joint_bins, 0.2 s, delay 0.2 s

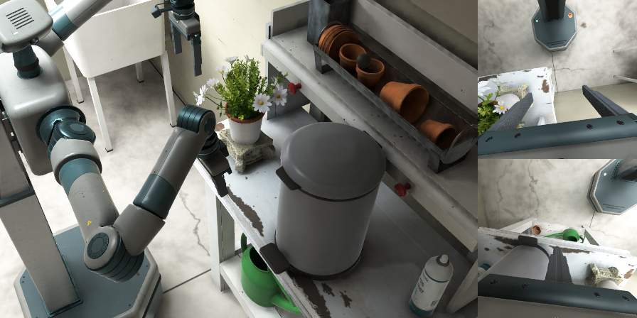R joints 61 99 -29 123 -76 106 -152, 366 -550 216, 20 -5 -98, 0 100 -5, 0. L joints 113 10 -81 92 -67 101 -94, 521 -44 259, 0 0 -100, 0 100 0, 128. Torso joints 655. Camera -55 -1361 1280, 35 60 -72, 86 -51 0

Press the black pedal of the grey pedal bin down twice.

142 145 83 126 108 76 108 1 127 128 128 128 128 128 128 255 129
